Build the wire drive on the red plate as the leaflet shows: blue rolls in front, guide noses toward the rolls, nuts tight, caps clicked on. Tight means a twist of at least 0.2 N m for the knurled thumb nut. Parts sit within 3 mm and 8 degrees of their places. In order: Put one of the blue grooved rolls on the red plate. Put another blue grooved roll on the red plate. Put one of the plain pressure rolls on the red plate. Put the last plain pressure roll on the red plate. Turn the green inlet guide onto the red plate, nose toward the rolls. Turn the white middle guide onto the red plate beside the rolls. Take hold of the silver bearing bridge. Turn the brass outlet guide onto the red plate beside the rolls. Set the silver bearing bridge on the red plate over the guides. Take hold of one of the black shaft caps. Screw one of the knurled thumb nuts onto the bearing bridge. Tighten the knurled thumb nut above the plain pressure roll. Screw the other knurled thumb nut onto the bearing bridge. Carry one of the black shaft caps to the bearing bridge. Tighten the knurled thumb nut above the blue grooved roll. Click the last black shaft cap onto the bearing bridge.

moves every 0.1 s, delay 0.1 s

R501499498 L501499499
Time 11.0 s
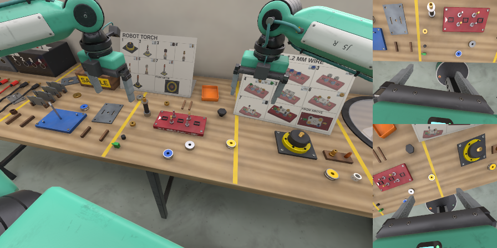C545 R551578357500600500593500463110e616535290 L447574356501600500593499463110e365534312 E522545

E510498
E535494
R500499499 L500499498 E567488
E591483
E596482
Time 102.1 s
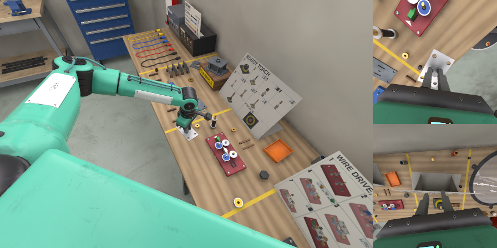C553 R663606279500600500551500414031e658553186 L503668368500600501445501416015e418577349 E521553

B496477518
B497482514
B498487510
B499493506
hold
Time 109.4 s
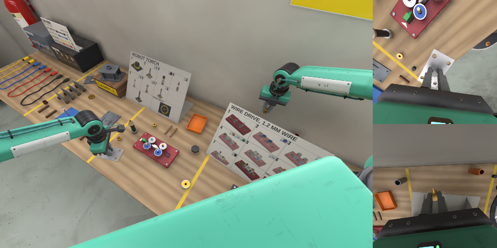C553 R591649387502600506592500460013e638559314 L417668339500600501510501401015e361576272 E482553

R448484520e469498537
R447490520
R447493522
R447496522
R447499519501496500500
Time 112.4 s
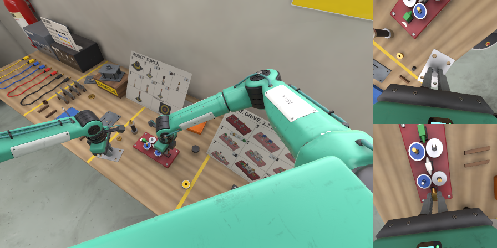C553 R476687348494600503553500585013e561586348 L417668338500600501510501401015e362577272 E482553

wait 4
R502499499
hold
R502499499
hold
hold
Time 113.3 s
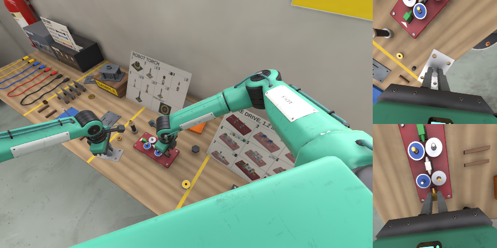C553 R476687348494600503553500585013e562586348 L417668338500600501510501401015e362577272 E482553

R501503497
R502507496
R502508496
R501507498
R501504499
R501502499
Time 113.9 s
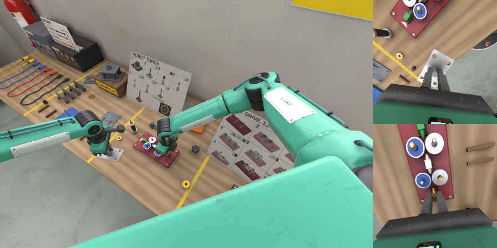C553 R477691347494600503553500585013e561589347 L417668338500600501510501401015e362577272 E482553

hold
hold
hold
R500500500
R500502500
R499504500
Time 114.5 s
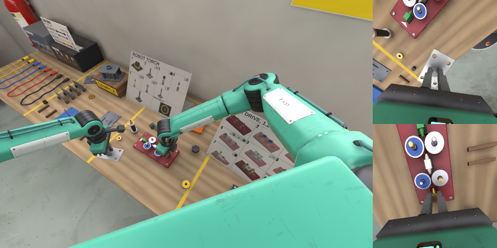C553 R477692347494600503553500585013e561589347 L417668338500600501510501401015e362577272 E482553

R499505500
R499505500
R501505499
R501503499
hold
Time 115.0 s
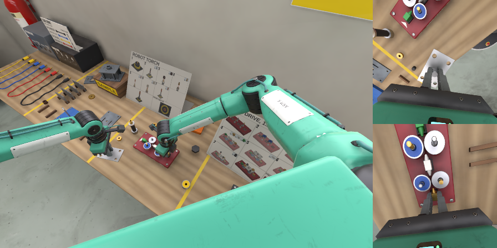C553 R476694348493600504553500585013e560590347 L417668338500600501510501401015e361577272 E482553

hold
R501503499500499500512
hold
R501503499500500500500
hold
hold
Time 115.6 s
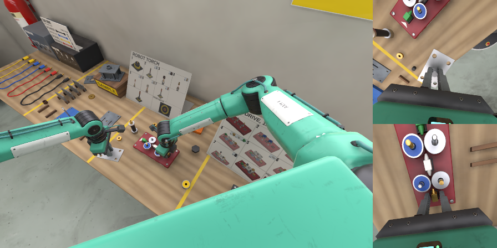C553 R476695348494600503552500585025e560591346 L417668338500600501510501401015e362577272 E482553

hold
hold
hold
R501485499
R501469499
R501453499500501500500
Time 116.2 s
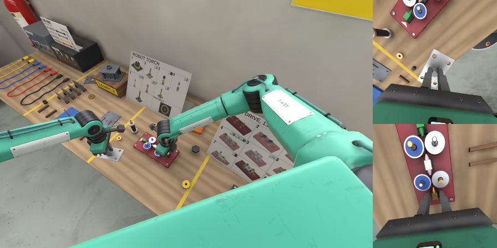C553 R476689348493600504552500585025e561587348 L417668338500600501510501401015e362577272 E482553

R504446499500503500500
R512444500500509500500
R522448500500514499500
R534455500499517499500
R543462500499517500500
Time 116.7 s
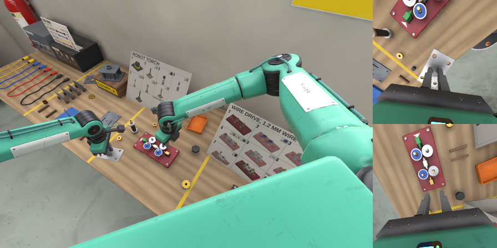C553 R485662348495600505567500575025e574572351 L417668338500600501510501401015e362577272 E482553

R550468500499517500500
R553472499500517499503e551480489
R553474500500517499500e549479486
R552474500499517500500
R552474500499517500500
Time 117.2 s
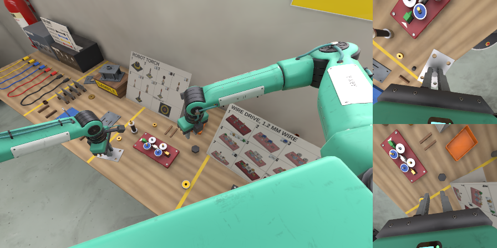C553 R511647349496600506586501551028e601562344 L417669338500600501510501401015e361577272 E482553

R553473500500517499500
R553474499500517499500
R552474499499517499500
R552474499499517500500
R551474500500517500500
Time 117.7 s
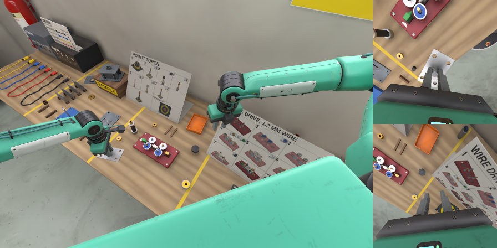C553 R538633349498600506597501522028e628556326 L417669338500600501510501401015e361577272 E482553

R552475500500517499500
R553476500499517499503
R554480498499516499500
R555483498500516500500
R555488498500517500500
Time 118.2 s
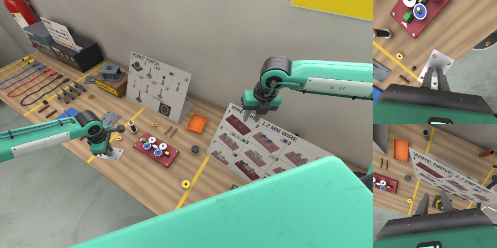C553 R566622349500600506600501492031e647554301 L417669339500600501510501401015e361577272 E482553

R557492498500517499500
R557497497499517499500
R557499497500517500500e513504457
R557499498500517500500e511505458
R557499497500516499500e508506462
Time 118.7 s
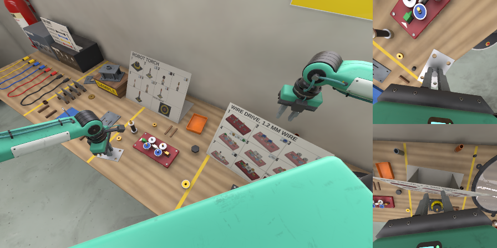C553 R596620349501600505592501462031e656554275 L417668339500600501510501401015e361576272 E482553

R557499497500514499500e505505467
R557499497500511499500e504504470
R557499497500506500500e503501472
R556501497e502501476 L501500499
R555505497e501502480 L510499504500502500500
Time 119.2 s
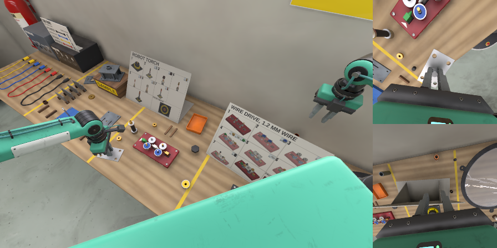C553 R627621348502600504585501447031e658557259 L417668339500600501510501401015e361577273 E482553

R555512496e500502487 L523499509500505500500
R552520496e500501491 L536499516500507500500
R549529496e500500495 L545499520500508500500
R542536495 L548499521500509500500
R535542495 L548499521501510500500
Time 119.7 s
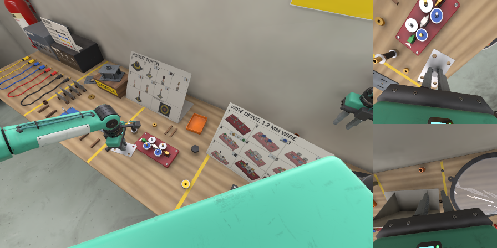C553 R653633347502600504585501448031e658557253 L436668347500600500498500400015e373579286 E482553

R527547495e500500512 L548501521501510500500
R521550496e499503517 L547502521501509500500e542506529
R513553497e499503524 L543509519500508500500e542507524
R507554498e497495534 L536515515500508500500e539511518
R503556498e495491545 L522522508500506500500e529515510
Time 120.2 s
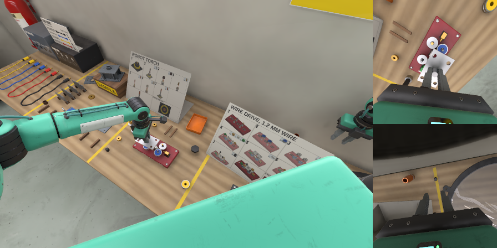C553 R663661346502600504585500448031e657557264 L459673358499600500482500402015e394584299 E482553

R500553498e493492552 L508519503501504500500
R499548498e490499552 L500512500
R499543498e487506547 L499505499
R499533499e488510536
R500523499e490510525 L500499498
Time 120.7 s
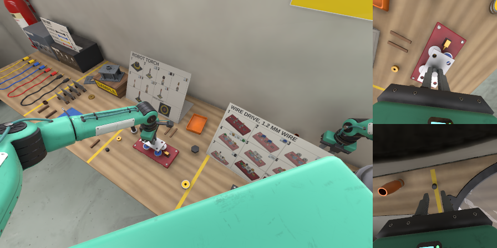C553 R663686345502600504585500448031e653557286 L461679359499600501478501402015e398588299 E482553

R500512498e494508514
R499503498e496504507
R498499499e498502504
Re498502503
hold
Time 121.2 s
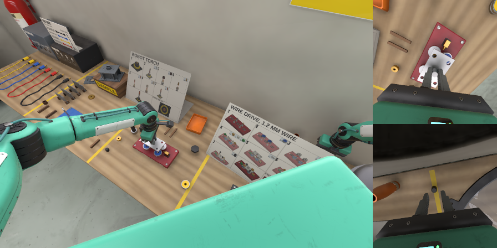C553 R663690346502600504585501448031e651559290 L461679359499600501478501402015e398587300 E482553

hold
hold
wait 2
R498498498
hold
hold
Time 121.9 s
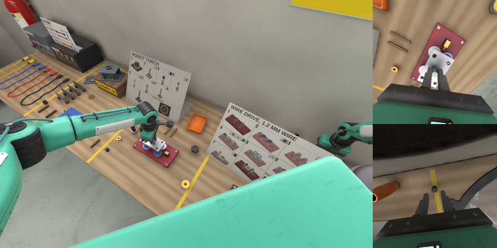C553 R663690345502600504585501447031e651559289 L461679359499600501478501402015e398587300 E482553

hold
L498502499
L498505500
L498505499
L499502499
L499500499
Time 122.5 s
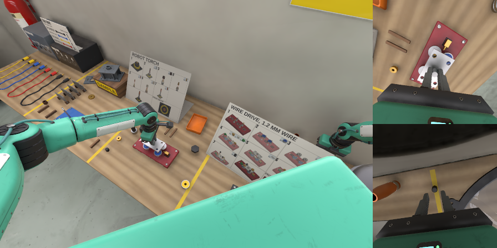C553 R663690345502600504585501448031e651559289 L461681359499600501478500402015e398589299 E482553

L499500499
hold
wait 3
L500500499
L501502498
L502504498
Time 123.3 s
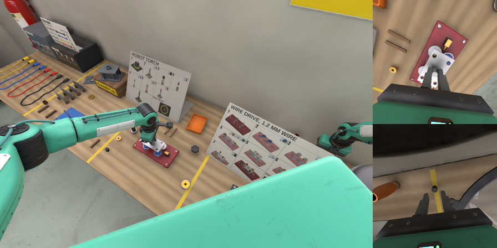C553 R663690345502600504585501448031e651559289 L461681359499600501478500402015e399589299 E482553

L501507498
L500510499
L499511499
L499510499
L499506499
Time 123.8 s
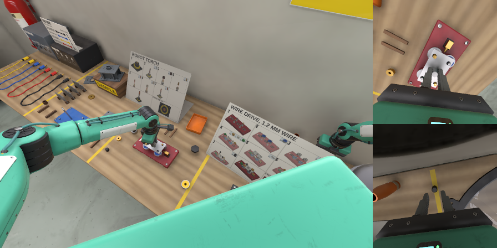C553 R663690345502600504585501448031e651559289 L461686359499600501478500402015e401592299 E482553

hold
hold
L499502499500500500510
R499498499
hold
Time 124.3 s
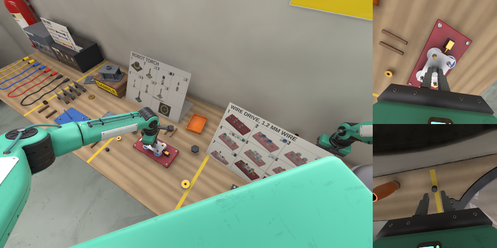C553 R663690346502600504585500448031e651559290 L461687359499600501478500402025e401593299 E482553

hold
hold
hold
R500507501500500499500
R501516502
R500520502
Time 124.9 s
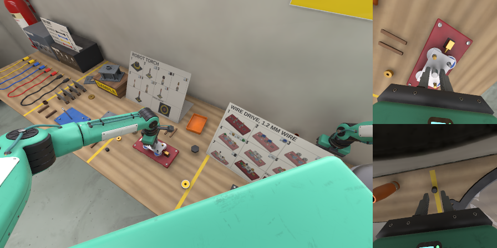C553 R663693346503600504585500448031e650560293 L461688359499600501478500402025e401593299 E482553

R500518500e492516514
R499513499e495514507
R500509497 L500499498
R499504499
hold
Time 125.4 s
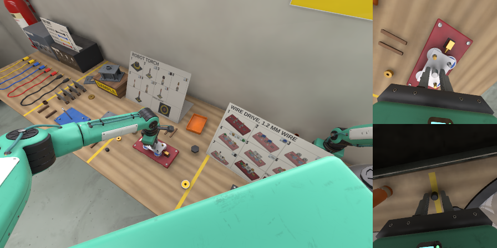C553 R663701346503600504585500447031e648566297 L461688359499600501478500402025e401593299 E482553

hold
R499498500500500500469
hold
hold
hold
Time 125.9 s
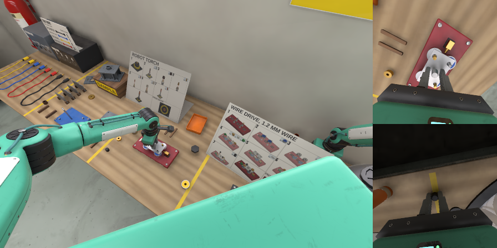C553 R663701346503600504585500447017e648566297 L461688359499600501478500402025e401593299 E482553

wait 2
R500484498 L499487499500499499500
R499468498 L498474498500495499500
R499453497 L493460497501480500500e484479501
R498445496 L486456493501466500505e478478498
R498441496 L473461490501458500500e470483490
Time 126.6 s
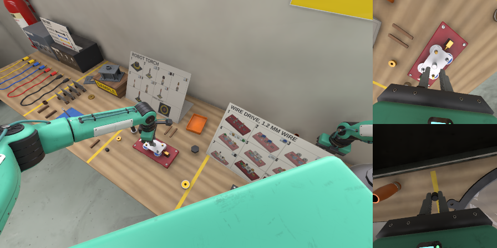C553 R663684346503600504585500448017e653556285 L459674358500600501504501400026e393586298 E482553

R497441497 L461472486500456500509e464489482
R496442497 L453485484500457499500e463494477
R496442497 L451494483500457499506e465498474
R492442498 L450499482500456500500e467501472
R487443499500500501500 L450500483500456500500e469501471
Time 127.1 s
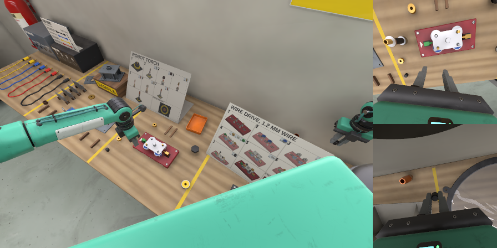C553 R662653345503600504585500447017e657546265 L436666351500600501574501433041e374582285 E482553

R480446500 L451500483500458500500
R474449500 L453499484500460500500
R466453501e500496490 L458499486500465500500
R460457501e500499494 L466500488500471500500
R454464500e500500499 L476500491500479500500
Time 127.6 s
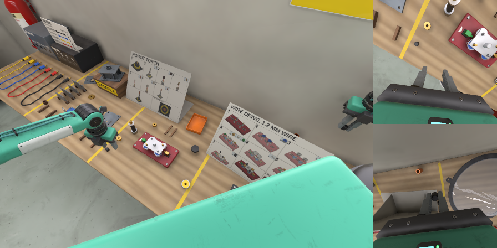C553 R648627346503600505585500447017e658542256 L413666344500600501600500494041e361582271 E482553

R450471497e500502503 L484499494500486500500
R445481495500496501500e500503507 L492499496500493500500
R443489492500491501500e500503510
R441495490500488500500e500506515
R442498490500488500500
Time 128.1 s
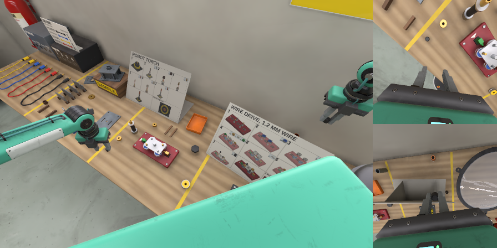C553 R620618343503600505590500457017e658543258 L409666342500600500600500508041e359582268 E482553

R442499490499488500500
R442499489499487501500
R442499489500487501500
R442500490500487501500 L499499499
R442503489500487500500
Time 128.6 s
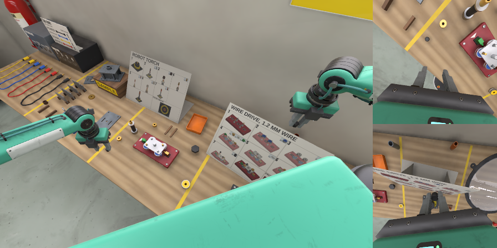C553 R589619338501600505598500478017e657548273 L409666342500600500600500507041e359582268 E482553

R443507488500487500500
R444512487500487501500
R447517487500488501500
R449523486500488500500
R451527485500487500500e472526551
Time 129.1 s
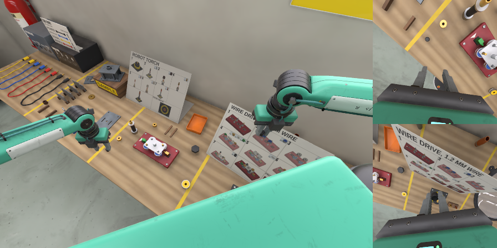C553 R561626332500600505600500501017e648559298 L409666342500600500600500507041e360582268 E482553

R452530485500487500500
R453530486501487500500
R453531485500487500500
R454530485500487501500
R453531484500487501500
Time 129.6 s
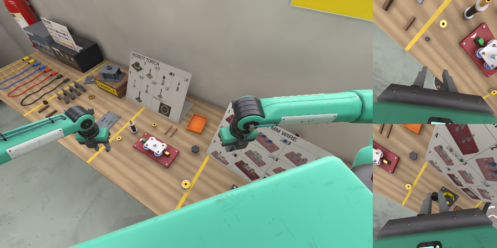C553 R537643325499600505597500525017e629576321 L409666342500600500600500507041e360582268 E482553

R454530485500488501500e453531531
R458527487500489500500e454528526
R464523489501491500500
R473518491501495500500
R482512493500498501500
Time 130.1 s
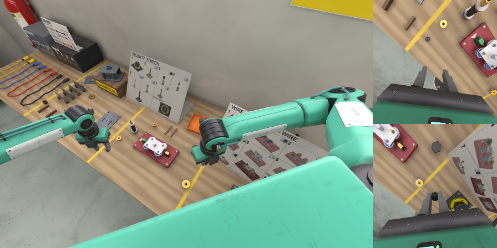C553 R517656319498600505591499541017e608590333 L409666342500600500600500507041e360582267 E482553

R490506496
hold
hold
R501499499
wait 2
R501500499 L501499499
R502500499 L502499499
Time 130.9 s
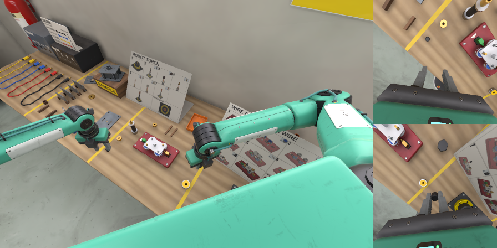C553 R514658318497600504591501541017e606592333 L409666342500600500600500507041e360582268 E482553

hold
hold
hold
B501501497
B504506487
B508513472
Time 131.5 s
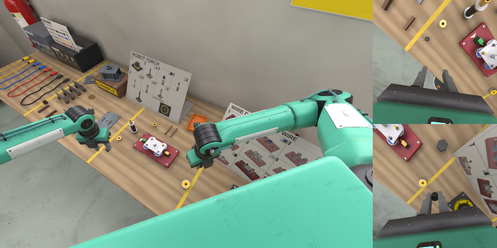C553 R514658318497600504591501541017e606592333 L410666342500600500600500507041e360582269 E482553

B513519457
B518524445
B521529436
B523532428
B524533425
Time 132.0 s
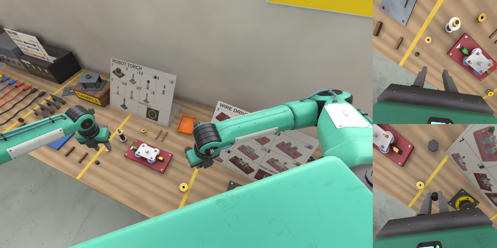C553 R514658318497600504591501541017e607592331 L410666342500600500600500507041e359582272 E482553

B524533425
B523532427
B521528434
B518525443
B514520455
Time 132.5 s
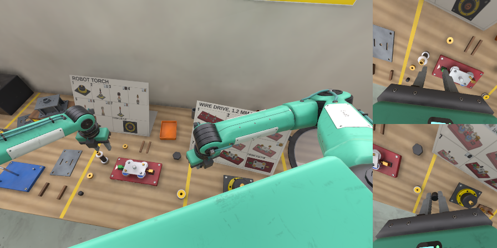C553 R514658318497600504591501541017e608592331 L410666342500600500600500507041e360582271 E482553

B510514469
B505507484
hold
hold
hold
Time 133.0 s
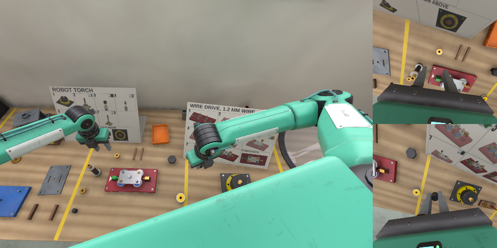C553 R514658318497600504591501541017e607592333 L410666342500600500600500507041e360582267 E482553

hold
hold
L501502508500497500500
L503507515500493500500
L503522514500489500500
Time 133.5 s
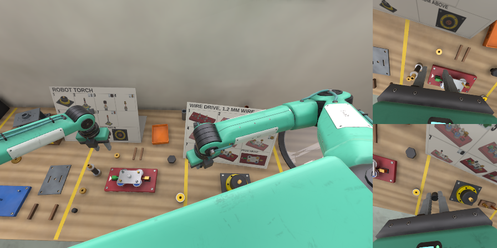C553 R514658318497600504591501541017e606592333 L410667344500600500599500510041e362583270 E482553

L502536509501487500500
L500543504501486500500
L500542501501486500500e515520506
L500534499500489501500e514518505
L500524499500493501500e511514503
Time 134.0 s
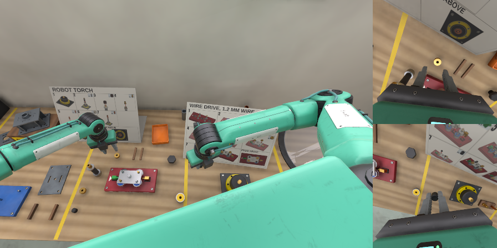C553 R514658318497600504591501541017e606592333 L411686348500600500594500533041e370594273 E482553

L501513499501497500500e506508502
L500505499501499500500
hold
hold
hold
